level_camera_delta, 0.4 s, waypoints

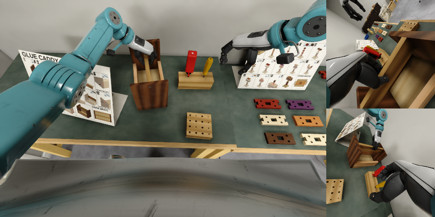R 240 363 360, 0 100 0, -69 1 73, 53, tips 15 13 124, 21 81 125, 4 81 125. L -76 480 502, 1 98 20, -100 0 5, 10, tips 20 -33 124, 20 -60 125, 5 -58 124. Base. Head 0 62. Camera 1481, 0 88 47, 100 0 0

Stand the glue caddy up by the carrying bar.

R500500501500500500500t500499500i500500500m500500500 L499509501499500501490t500500500i500500500m500500500 B500500500
